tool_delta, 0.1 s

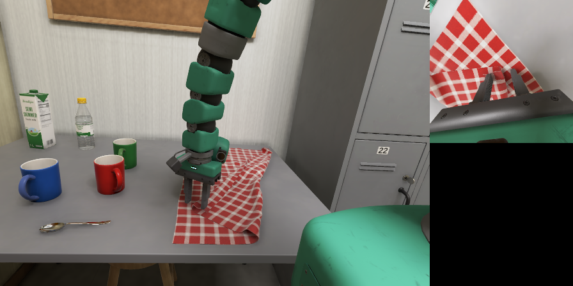R -25 337 523, -1 100 0, -90 -1 43, 40. Camera 362, 2 31 95, 100 -8 0

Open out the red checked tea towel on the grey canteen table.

R501501507499500500500
